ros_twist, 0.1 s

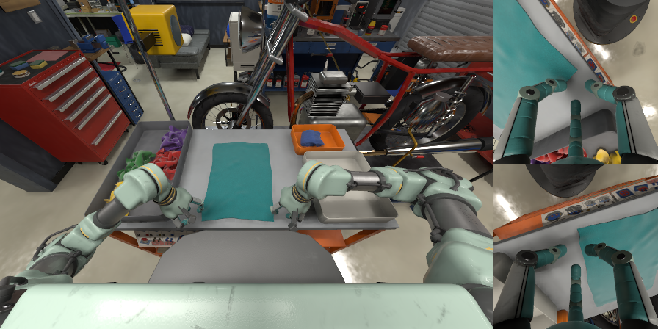R 332 -130 968, 8 16 -98, 70 69 17, 33, tips 0 -25 146, 21 12 146, -21 12 146. L 325 196 963, 7 -18 -98, -98 17 -10, 33, tips 0 25 147, 21 -12 146, -21 -12 146. Base. Head 0 52. Camera 100 0 1532, 61 0 -79, 0 -100 0

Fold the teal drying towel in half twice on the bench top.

right_twist: {linear: {x: 0.003, y: -0.009, z: 0.017}, angular: {x: 0.00, y: 0.00, z: 0.00}}
right_gripper: {position: 0.033}
right_thumb: {thumb_x: 0.000, thumb_y: 0.000, thumb_z: 0.000}
right_index: {index_x: 0.000, index_y: 0.000, index_z: 0.000}
right_middle: {middle_x: 0.000, middle_y: 0.000, middle_z: 0.000}
left_twist: {linear: {x: 0.009, y: -0.015, z: 0.021}, angular: {x: -0.05, y: -0.12, z: -0.72}}
left_gripper: {position: 0.033}
left_thumb: {thumb_x: 0.000, thumb_y: 0.000, thumb_z: 0.000}
left_index: {index_x: 0.000, index_y: 0.000, index_z: 0.000}
left_middle: {middle_x: 0.000, middle_y: 0.000, middle_z: 0.000}
cmd_vel: {linear: {x: 0.000, y: 0.000}, angular: {z: 0.00}}
head: {pan: 0.00, tilt: 0.00}
